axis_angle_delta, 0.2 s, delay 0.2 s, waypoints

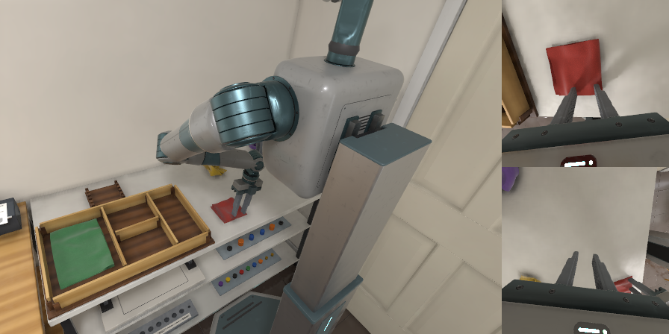R 570 -301 108, -22 13 -97, -91 33 25, 34. L 358 -29 12, 0 19 -98, -1 -98 -19, 42. Base. Camera -319 550 855, 62 -56 -56, -60 -79 12

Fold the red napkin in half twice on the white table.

right position: 0.0 0.0 0.0; rotation: 0.54 -0.65 0.53 0.5
left position: 0.1 0.3 0.4; rotation: 0.94 -0.26 0.20 0.5; gripper: 4.2
base: 0.0 0.0 0.0
